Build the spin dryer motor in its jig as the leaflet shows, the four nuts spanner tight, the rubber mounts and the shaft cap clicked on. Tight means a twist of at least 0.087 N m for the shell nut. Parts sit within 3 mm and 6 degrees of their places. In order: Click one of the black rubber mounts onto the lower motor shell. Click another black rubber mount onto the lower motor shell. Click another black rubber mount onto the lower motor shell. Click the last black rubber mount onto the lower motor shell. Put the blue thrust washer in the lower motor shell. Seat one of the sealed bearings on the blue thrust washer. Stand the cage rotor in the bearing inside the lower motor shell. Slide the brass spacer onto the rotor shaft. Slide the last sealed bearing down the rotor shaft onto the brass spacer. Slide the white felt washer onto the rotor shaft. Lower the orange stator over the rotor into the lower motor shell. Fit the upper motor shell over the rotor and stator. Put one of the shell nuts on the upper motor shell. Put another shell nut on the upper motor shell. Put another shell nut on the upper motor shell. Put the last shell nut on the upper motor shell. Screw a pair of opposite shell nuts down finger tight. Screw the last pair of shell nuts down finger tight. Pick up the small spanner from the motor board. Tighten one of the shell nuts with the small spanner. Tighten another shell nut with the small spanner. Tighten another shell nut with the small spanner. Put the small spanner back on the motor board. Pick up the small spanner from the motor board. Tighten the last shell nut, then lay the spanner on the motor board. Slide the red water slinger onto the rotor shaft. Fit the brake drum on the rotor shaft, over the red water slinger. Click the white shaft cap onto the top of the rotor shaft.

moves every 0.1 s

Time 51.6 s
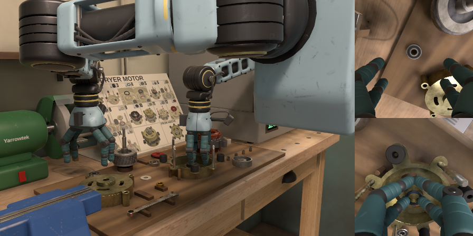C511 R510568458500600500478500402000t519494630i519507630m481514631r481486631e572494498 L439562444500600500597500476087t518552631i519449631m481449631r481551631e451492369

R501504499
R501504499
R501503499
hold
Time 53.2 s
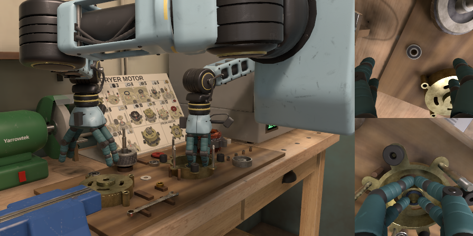C511 R510569458500600499478499402000t519494630i519507630m481514631r481486631e572495498 L439562444500600500597500476112t518566631i519434631m481434631r481565631e451492369

R501497499501500500500t500496500i500503500m500500499r500501499 L501506499497500501500
R501493500t500490501i500509501m500503500r500498500 L501512499494500501500t500490499i500511499m500511499r500489499
R502486501t500489501i500510501m500504501r500496500 L501517500491500502500t500490499i500510499m500510499r500490499
R505475503m500504501 L501521500488500503500t500489498i500510499m500511499r500489499
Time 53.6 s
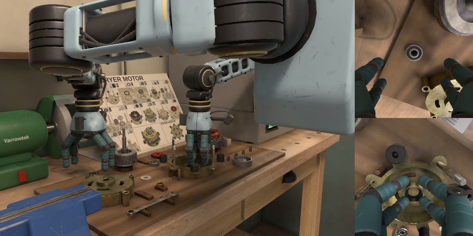C511 R510566458500600500478500402014t519484631i519515631m481516631r481483631e573494498 L439566444499600492597499476085t518550631i519449631m481449631r481551631e452494373

R509465507t500496500 L501522500487500504500t500488492i500512494m500512494r500488493
R516457514r500499500 L501519500489500504500t500485485i500513488m500513488r500487487
R523455521 L501514500492500503500t500484484i500517483m500517483r500483483
R531458528 L501509499t500488487i500514485m500514485r500486485
